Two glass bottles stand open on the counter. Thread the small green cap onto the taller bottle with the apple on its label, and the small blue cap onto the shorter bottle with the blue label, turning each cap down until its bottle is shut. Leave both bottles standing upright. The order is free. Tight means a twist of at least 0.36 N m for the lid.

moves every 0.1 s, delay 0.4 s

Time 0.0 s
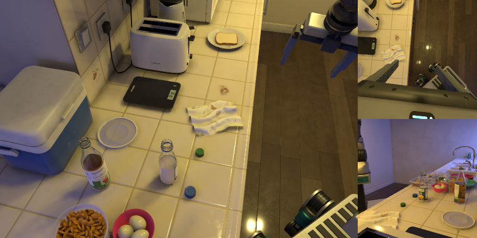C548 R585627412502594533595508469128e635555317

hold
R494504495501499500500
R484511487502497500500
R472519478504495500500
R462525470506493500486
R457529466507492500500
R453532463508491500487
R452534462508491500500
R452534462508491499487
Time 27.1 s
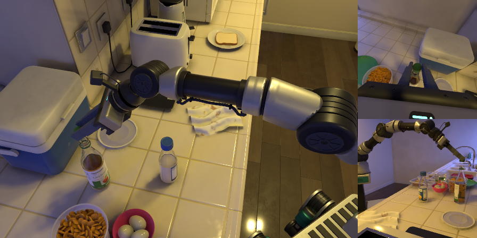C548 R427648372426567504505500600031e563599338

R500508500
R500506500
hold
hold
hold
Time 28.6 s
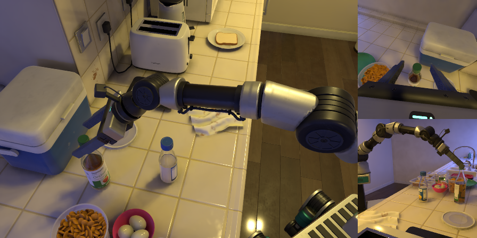C548 R427656372426567504505500600091e563600339

R497532500
R497540501
R497546501
R497548501
R497547500
R497544500
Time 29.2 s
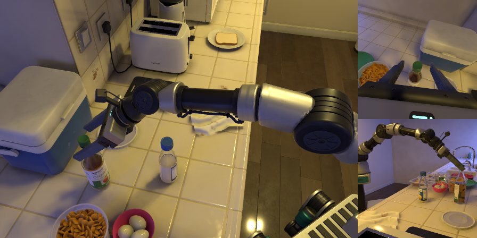C548 R427661372426567504505500600091e562601340

R497539500
R497533500500501501500
R498526501
R499520501
R499512500
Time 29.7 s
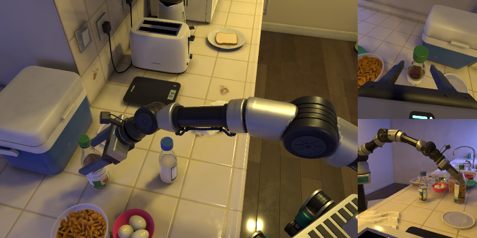C548 R425680372426567504505500600091e559609342

hold
R500502500
R500500500500500500460
R500500500500500500460
R500500500500500500460
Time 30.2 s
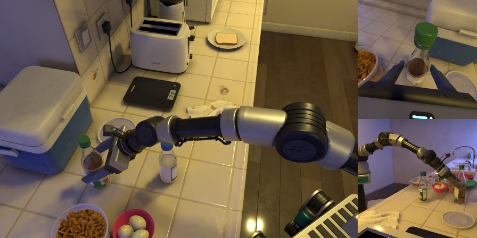C548 R425691372425566504506500600091e557614343

R500500500500500500460
R501500501500500500490
R501500501500500500490
R500500501500500500490
hold
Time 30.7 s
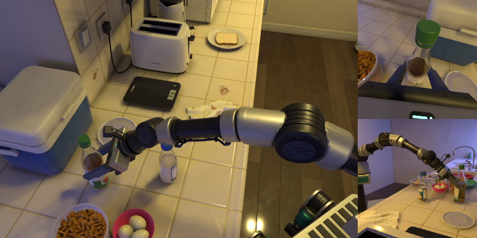C548 R424691372425566505506500600065e557614343

hold
hold
hold
hold
R500492501
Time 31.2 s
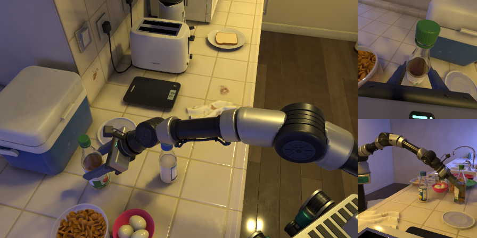C548 R424691372425566504506500600065e557614344

R500484500
R500471500
R500458498
R504450498501499500500
R509449496501497500500
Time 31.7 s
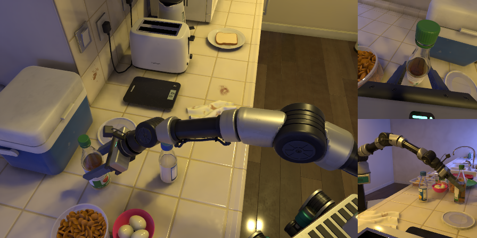C548 R424691372425566504506500600065e557614344

R521458491500494499500
R534472486500491498500e529457512
R545485481500488498500e535455518
R549492478500486498500
R551496476500485498500
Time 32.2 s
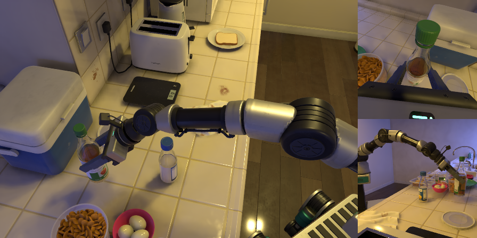C548 R425677371426567504505499600065e559607341

R552498476500485498500
R552498476500485499500
R552498475499485500500
R552498475499485500500
R552498476499485500500
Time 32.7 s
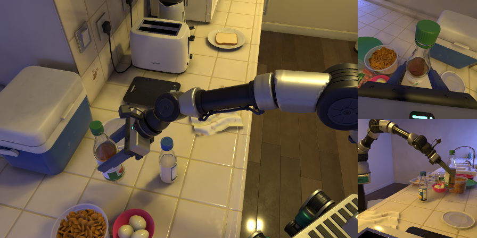C548 R442670365428569493489499599065e573590347

R552498476499485501500
R552499476499485501500e538488521
R551502477498485502500e536492522
R549507478498486502500e532497522
R538519483499489502500e520506524
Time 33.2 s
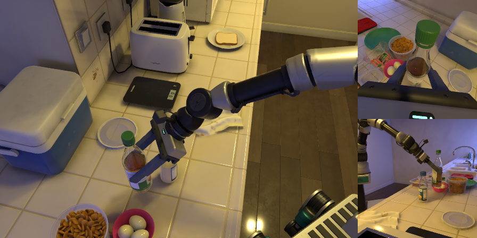C548 R463670356431569478469499595065e588580355

R525532488499492501500
R513538494
R506538498
R503532499
R502527500
